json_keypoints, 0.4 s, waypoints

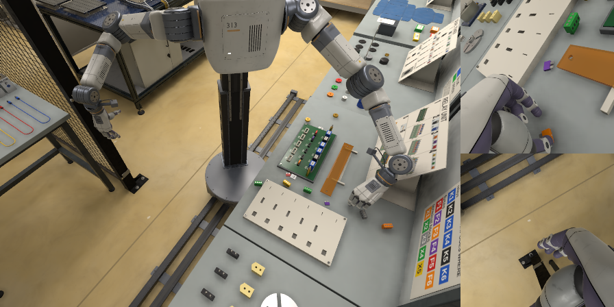R 62 -583 101, -66 24 -71, 67 -24 -71, 96, tips 15 -12 123, 21 106 124, 4 106 125, -13 107 122, -28 104 102. L 595 359 17, 0 0 -100, -31 95 0, 17, tips 15 -24 124, 15 -68 126, 6 -43 74, -10 -41 66, -21 -39 59. Base. Camera 984 -191 910, -62 9 -78, 17 99 -2
{"right": {"points": [141.0, -611.7, 186.4, 22.9, -568.6, 142.2, 100.3, -596.5, 60.4], "thumb": [15.0, -12.0, 123.1], "index": [21.1, 105.7, 124.2], "middle": [4.0, 106.2, 125.3], "ring": [-12.5, 106.7, 121.6], "little": [-28.1, 104.4, 102.2]}, "left": {"points": [595.4, 358.7, 136.5, 589.5, 376.4, 16.6, 601.0, 341.6, 16.5], "thumb": [14.7, -23.9, 124.4], "index": [14.9, -67.8, 125.8], "middle": [6.5, -43.3, 73.8], "ring": [-9.7, -40.6, 65.5], "little": [-21.1, -38.9, 59.3]}, "base": [0.0, 0.0, 0.000]}

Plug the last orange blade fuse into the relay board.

{"right": {"points": [141.4, -611.5, 186.4, 23.3, -568.4, 142.3, 100.6, -596.3, 60.4], "thumb": [14.9, -11.9, 123.1]}, "left": {"points": [595.8, 360.7, 156.5, 589.8, 377.8, 36.6, 601.1, 343.7, 36.5], "thumb": [14.8, -25.4, 125.2], "index": [14.7, -67.7, 125.8], "middle": [6.4, -43.5, 74.1], "ring": [-9.7, -40.7, 65.7], "little": [-20.9, -38.9, 59.3]}, "base": [-0.1, 0.1, 0.000]}
